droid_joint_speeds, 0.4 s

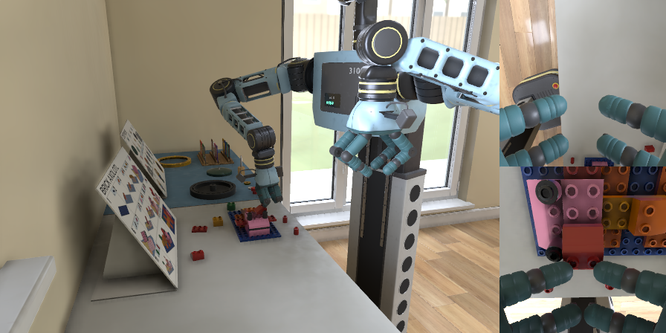R joints 74 49 -111 128 -112 70 14, 283 -133 79, -12 5 -99, -36 -93 0, 14, tips 19 -15 110, 19 16 109, -19 9 106, -19 -9 106. L joints 63 71 -46 112 -92 110 18, 423 339 318, 0 1 -100, 94 -34 0, 22, tips 19 19 109, 19 -19 109, -19 -19 109, -19 19 109. Torso joints 712. Base. Camera 941 733 511, -54 -80 -27, -83 56 -1

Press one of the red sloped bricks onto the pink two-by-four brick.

[0.00, 0.00, 0.00, 0.00, 0.00, 0.00, 0.00, 0.79, 0.000, -0.017, 0.002, 0.000, 0.018, 0.004, 0.000, 0.023, 0.003, 0.000, -0.022, 0.003, 0.00, 0.00, 0.00, 0.00, 0.00, 0.00, 0.00, 0.80, 0.000, 0.000, 0.000, 0.000, 0.000, 0.000, 0.000, 0.000, 0.000, 0.000, 0.000, 0.000, 0.000, 0.000, 0.000, 0.000]
